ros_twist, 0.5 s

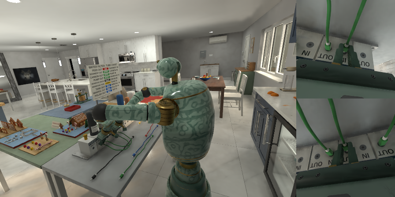R 605 37 69, 50 0 -87, 1 100 0, 13. L 606 178 70, 49 -1 -87, 0 100 -1, 13. Base. Camera -145 850 654, 42 -86 -27, -91 -42 -8

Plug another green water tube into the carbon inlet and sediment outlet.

right_twist: {linear: {x: 0.025, y: 0.000, z: 0.001}, angular: {x: 0.00, y: 0.00, z: 0.00}}
right_gripper: {position: 0.000}
left_twist: {linear: {x: 0.025, y: 0.002, z: 0.000}, angular: {x: 0.00, y: 0.00, z: 0.00}}
left_gripper: {position: 0.000}
cmd_vel: {linear: {x: -0.001, y: 0.000}, angular: {z: 0.000}}
